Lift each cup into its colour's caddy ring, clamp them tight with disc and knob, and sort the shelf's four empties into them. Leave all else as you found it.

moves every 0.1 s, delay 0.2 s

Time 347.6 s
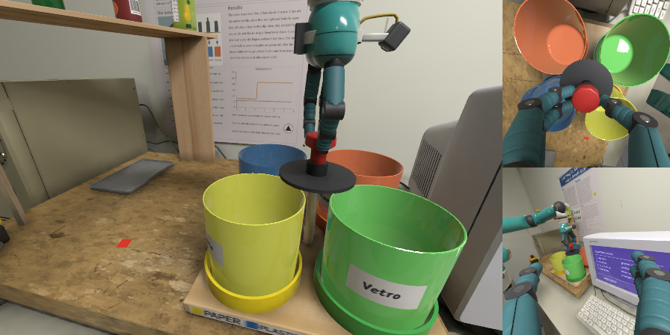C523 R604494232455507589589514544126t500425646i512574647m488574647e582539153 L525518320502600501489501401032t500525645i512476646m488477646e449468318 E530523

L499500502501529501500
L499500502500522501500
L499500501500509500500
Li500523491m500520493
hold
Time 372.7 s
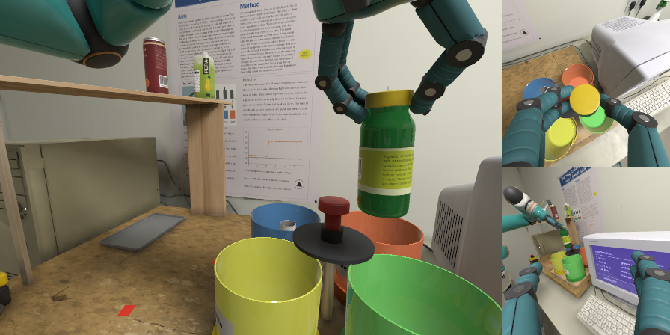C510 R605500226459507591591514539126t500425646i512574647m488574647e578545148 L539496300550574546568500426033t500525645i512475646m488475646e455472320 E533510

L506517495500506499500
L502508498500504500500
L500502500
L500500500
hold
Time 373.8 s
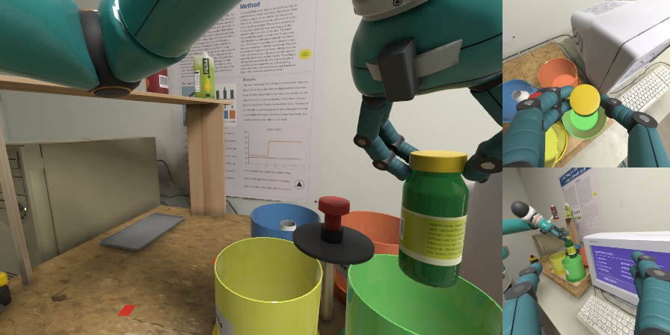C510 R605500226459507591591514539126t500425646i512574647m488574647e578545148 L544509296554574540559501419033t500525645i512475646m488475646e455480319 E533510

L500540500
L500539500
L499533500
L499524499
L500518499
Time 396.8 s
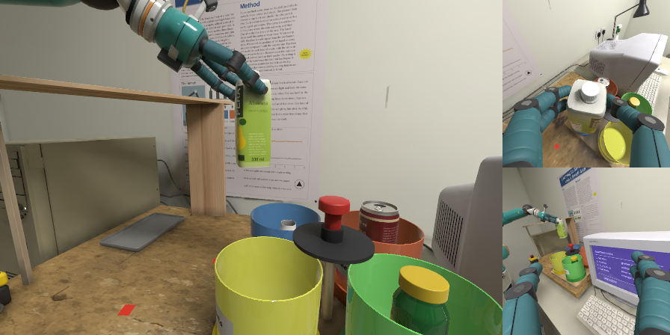C510 R605500226459507591591514539126t500425646i512574647m488574647e579545148 L502486334582552524528500404047t500534645i512472647m488469647e384461295 E533510

L510522454500511500500
L510523458500512500500
L509525463500513500500
L507524473500513500500e505520508
L504520485499511500500e503517506
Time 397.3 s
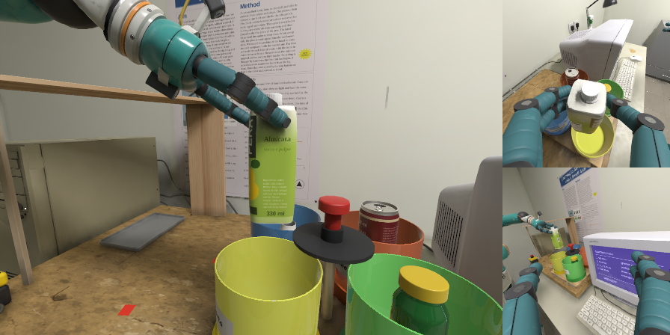C510 R605500226459507591591514539126t500425646i512574647m488574647e579545148 L507499310585553507508501400047t500534645i512472647m488469647e384465296 E533510

L502513495499508500500
L500506499
hold
hold
hold
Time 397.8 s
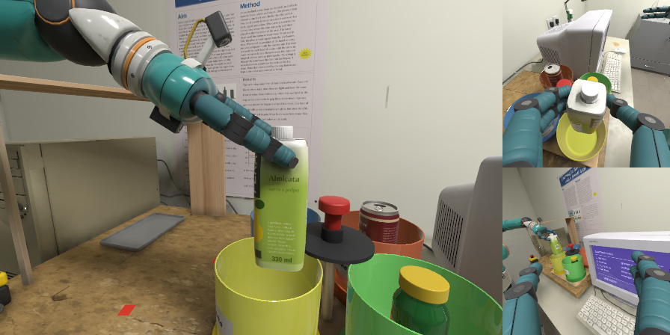C510 R605500226459507591591514539126t500425646i512574647m488574647e579545148 L508505305585553496496500400047t500534645i512472647m488469647e384471298 E533510

L500508500
L500518500
L500529499
L500536500
L500539500
L500538500
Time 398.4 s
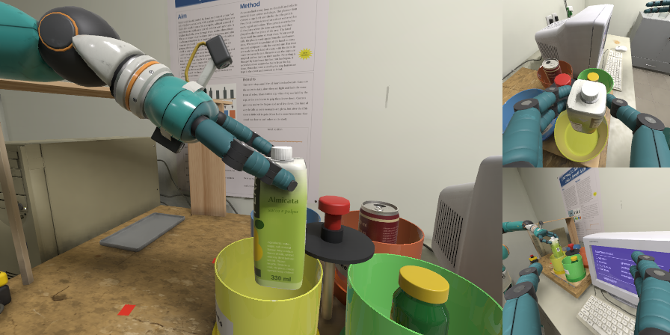C510 R605500226459507591591514539126t500425646i512574647m488574647e579545148 L508514305585553496496500400047t500534645i512472647m488469647e385478298 E533510

L500531499
L499523500
L500517500
L500515500
L500513500
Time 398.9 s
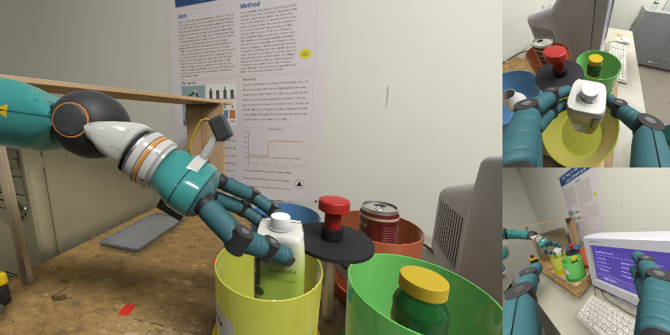C510 R605500226459507591591514539126t500425646i512574647m488574647e579545148 L508531305585553497496500400047t500534645i512472647m488469647e386488298 E533510

L500511500t500493499i500505499m500506499
L500508500t500498500i500502500m500502500
L500504500t500501500i500499500m500499500
Lt500502500i500498500m500498500
Lt500503500i500496500m500497500
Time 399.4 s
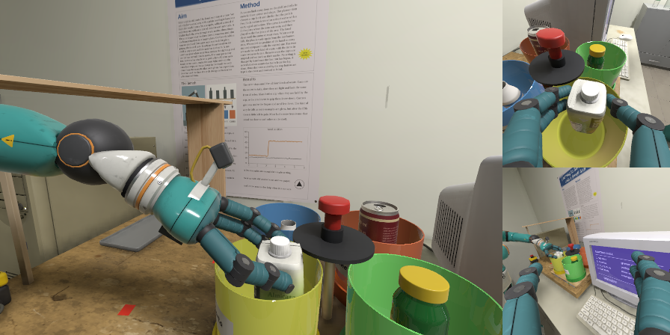C510 R605500226459507591591514539126t500425646i512574647m488574647e579545148 L508537305585553497496500400048t500535646i512472647m488468647e386492298 E533510

Lt500504500i500495500m500496500
Lt500505500i500491500m500494500
Lt500503500
hold
hold
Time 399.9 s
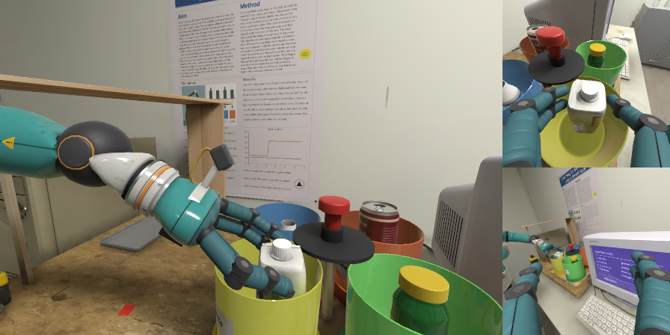C510 R605500226459507591591514539126t500425646i512574647m488574647e579545148 L508537305585553497496500400060t500540646i512464647m488463647e386492298 E533510

hold
L500492500i500499500
L500482500t500504500i500495500m500496500
L499468500t500512500i500487500m500487500
L498458500500501498500t500518500i500482500m500482500
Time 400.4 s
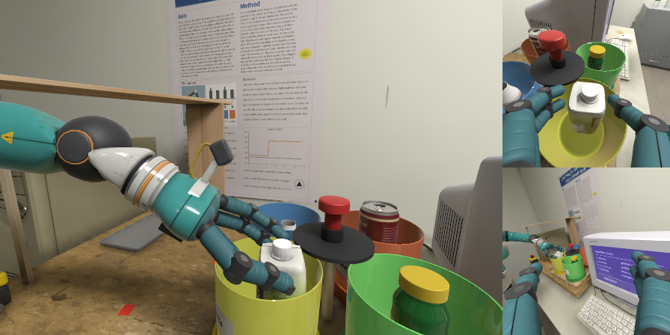C510 R605500226459507591591514539126t500425646i512574647m488574647e579545148 L508533305585553497496500400064t500542646i512460647m488460647e386490298 E533510

L493455501500504495500e488473492
L487456501500506493500e484482485
L482460502
L480464503499502499500
L480468502
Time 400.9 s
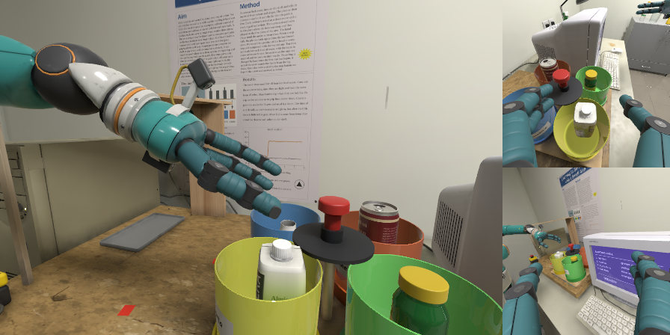C510 R605500226459507591591514539126t500425646i512574647m488574647e579545148 L503510306588547492491501400099t500559646i512443647m488443647e379475293 E533510

Re500500501 L479476499e483510479
L476481497500500498500
L475484498500499497500
L478488497500499497500
L483492497500500497500
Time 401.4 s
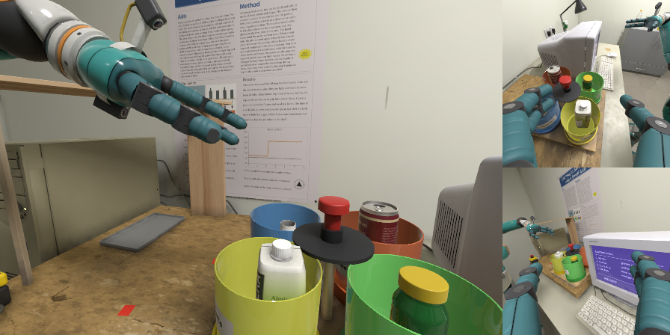C510 R605500226459507591591514539126t500425646i512574647m488574647e579545149 L490498305589545491490500400100t500559646i512442647m488443647e370480281 E533510

L491496498
hold
L500500500
hold
hold
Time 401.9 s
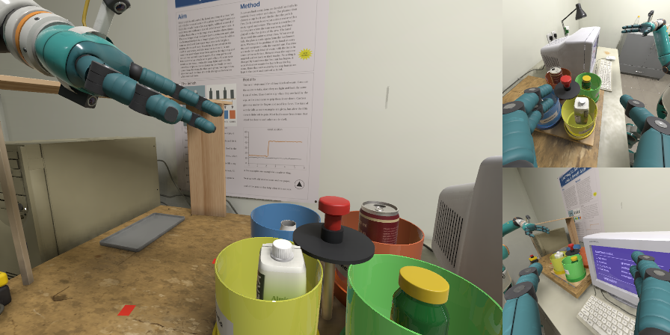C510 R605500226459507591591514539126t500425646i512574647m488574647e578545149 L486495304590543491490500400100t500559646i512442647m488443647e368486277 E533510

hold
hold
hold
hold
hold
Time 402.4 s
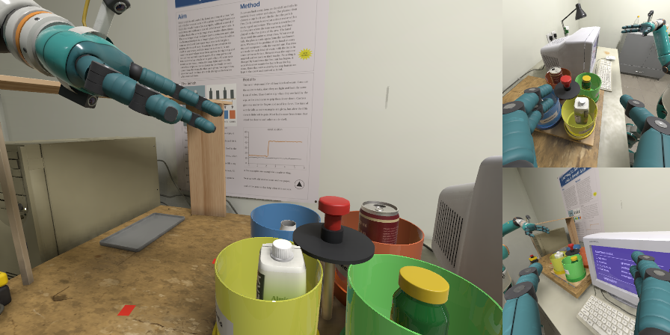C510 R605500226459507591591514539126t500425646i512574647m488574647e578545149 L486495304590543491490500400100t500559646i512442647m488443647e368486277 E533510

hold
hold
hold
hold
hold
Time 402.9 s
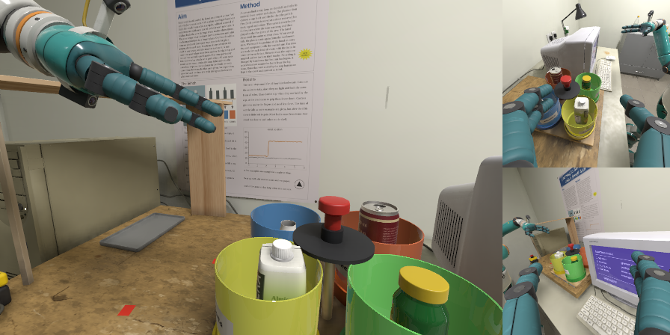C510 R605500226459507591591514539126t500425646i512574647m488574647e578545149 L486495304590543491490500400100t500559646i512442647m488443647e368486277 E533510

done
